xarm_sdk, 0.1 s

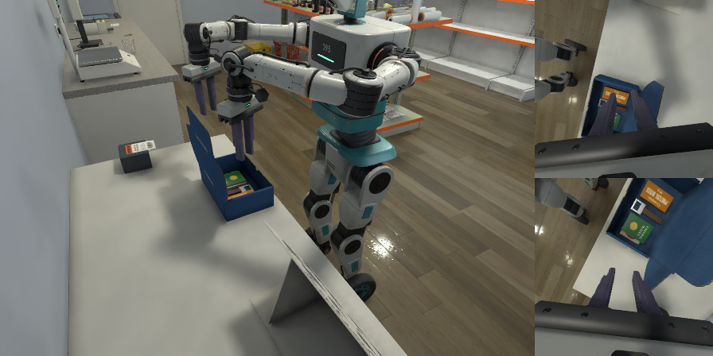R 531 -145 1046, -4 -1 -100, 90 43 -4, 36. L 510 182 1037, -1 1 -100, 87 49 -1, 30. Base. Camera 761 954 1522, -31 -75 -58, -92 39 -1
right.set_servo_cartesian([531.0, -144.6, 1046.0, -178.0, -0.4, 115.7])
right.set_gripper_position(237)
left.set_servo_cartesian([510.4, 182.4, 1036.8, -179.6, -0.8, 119.4])
left.set_gripper_position(200)
base.move(0.0, 0.0, 0.0)

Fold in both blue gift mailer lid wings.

right.set_servo_cartesian([549.3, -141.9, 1048.4, -178.0, -0.4, 109.1])
left.set_servo_cartesian([523.9, 191.1, 1044.9, -179.1, -1.0, 111.9])
